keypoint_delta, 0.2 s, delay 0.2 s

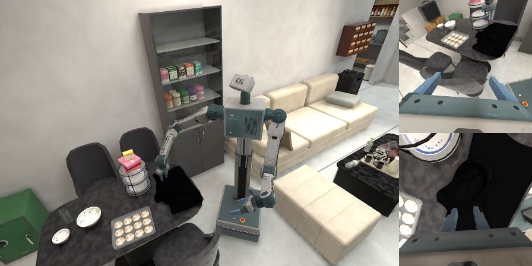R -397 1234 1220, -9 100 3, 62 3 78, 35. L 140 1063 775, -79 56 23, 45 29 85, 110. Camera 2162, -4 55 83, 100 8 0

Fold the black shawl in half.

R490511531506500489476500506 L500500500
